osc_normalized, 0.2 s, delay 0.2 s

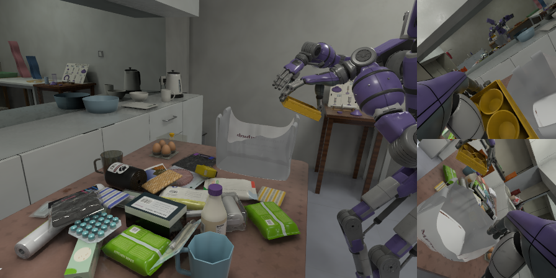R 466 -279 334, 38 -17 -91, 58 81 9, 96, tips 15 -12 123, 21 106 124, 4 106 125, -13 107 122. L 506 79 314, 33 -6 -94, -93 16 -34, 96, tips 15 21 119, 21 -112 121, 4 -110 124, -12 -109 121. Base. Camera 813 946 465, 0 -95 -31, -100 -1 4

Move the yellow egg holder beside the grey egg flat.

[0.000, 0.000, 0.000, 0.000, 0.000, 0.000, -1.00, 0.000, 0.000, 0.000, 0.000, 0.000, 0.000, 0.000, 0.000, 0.000, 0.000, 0.000, 0.000, 0.000, 0.000, 0.000, 0.000, 0.000, 0.000, -1.00, 0.000, 0.000, 0.000, 0.000, 0.000, 0.000, 0.000, 0.000, 0.000, 0.000, 0.000, 0.000, -0.007, -0.226, 0.056]
